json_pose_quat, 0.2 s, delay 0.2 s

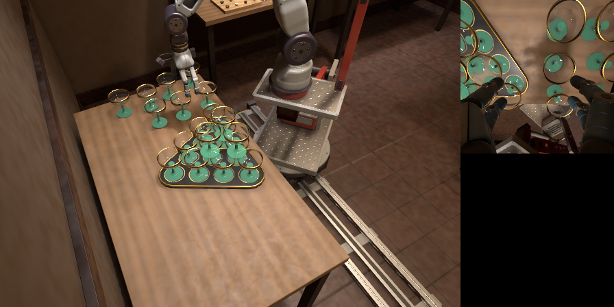R 524 -352 200, 0 1 -100, -62 -79 -1, 103, tips 19 -60 147, 18 60 147, -18 59 147, -18 -60 147. Base. Camera 1377 217 927, -61 -28 -75, -39 92 -2
{"arm": {"position": [0.524, -0.352, 0.200], "rotation": [0.003, -0.945, 0.327, 0.000], "gripper": 0.103, "thumb": [0.019, -0.060, 0.147], "index": [0.018, 0.060, 0.147], "middle": [-0.018, 0.059, 0.147], "ring": [-0.018, -0.060, 0.147]}, "base": [0.000, 0.000, 0.000]}

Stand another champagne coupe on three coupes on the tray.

{"arm": {"position": [0.499, -0.397, 0.158], "rotation": [0.001, -0.902, 0.432, -0.002], "gripper": 0.104, "middle": [-0.018, 0.060, 0.147]}}
